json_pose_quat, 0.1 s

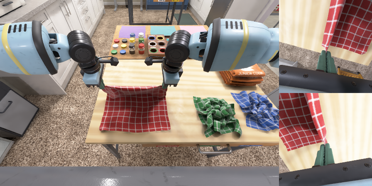R 540 -116 881, 14 0 -99, 99 0 14, 2. L 536 172 882, 13 0 -99, -99 0 -13, 2. Base. Head 0 53. Camera 199 0 1271, 60 0 -80, 0 -100 0
{"right": {"position": [0.540, -0.116, 0.881], "rotation": [0.049, 0.705, 0.706, 0.049], "gripper": 0.002}, "left": {"position": [0.536, 0.172, 0.882], "rotation": [0.047, -0.707, 0.704, -0.047], "gripper": 0.002}, "base": [0.000, 0.000, 0.000], "head": [0.000, 0.921]}

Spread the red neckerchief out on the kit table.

{"right": {"position": [0.516, -0.118, 0.872], "rotation": [0.070, 0.703, 0.704, 0.070], "gripper": 0.000}, "left": {"position": [0.511, 0.170, 0.872], "rotation": [0.069, -0.705, 0.702, -0.069], "gripper": 0.000}}
